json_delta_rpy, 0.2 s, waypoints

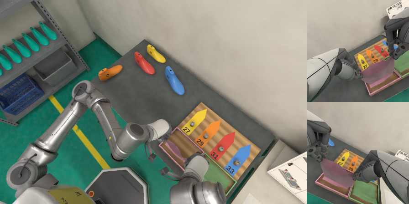R 544 -228 248, 2 18 -98, 99 -12 0, 0, tips 17 43 136, 19 56 136, 7 49 68, -11 47 60. L 559 -95 248, -3 -17 -98, -99 12 1, 0, tips 17 -43 135, 18 -56 136, 7 -48 68, -11 -47 60. Base. Camera 446 -186 978, 26 31 -91, 64 -76 -7

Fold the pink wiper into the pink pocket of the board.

{"right": {"position": {"x": -3.2, "y": 1.0, "z": 4.5}, "rotation": {"roll": 0.0, "pitch": 0.1, "yaw": 0.1}, "thumb": {"thumb_x": 3.1, "thumb_y": 25.5, "thumb_z": -9.8}, "index": {"index_x": 2.6, "index_y": -22.9, "index_z": -9.5}, "middle": {"middle_x": 0.0, "middle_y": -1.0, "middle_z": 0.9}, "ring": {"ring_x": 0.0, "ring_y": 0.1, "ring_z": 0.0}}, "left": {"position": {"x": -4.0, "y": 0.8, "z": 4.6}, "rotation": {"roll": 0.1, "pitch": -0.3, "yaw": -0.1}, "thumb": {"thumb_x": 2.9, "thumb_y": -24.7, "thumb_z": -9.8}, "index": {"index_x": 3.8, "index_y": 22.4, "index_z": -9.5}, "middle": {"middle_x": 0.0, "middle_y": 0.2, "middle_z": -0.1}, "ring": {"ring_x": 0.0, "ring_y": -0.1, "ring_z": 0.0}}, "base": {"forward": 0.4, "left": -0.5, "turn_left": 0.0}}
